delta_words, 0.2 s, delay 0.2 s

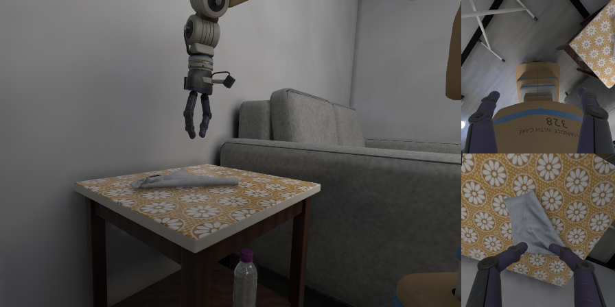R -82 19 620, -3 100 1, -33 0 -94, 35, tips 0 -26 146, 0 26 147. L 92 -268 116, 0 100 0, -9 0 100, 126, tips 0 75 146, 0 -74 147. Camera 650, 0 11 99, 100 -3 0

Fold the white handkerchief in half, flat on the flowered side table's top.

R right 7 down 40 away 32 tipaway 1 ccw 13 close 18t500506499i500492498 L right 0
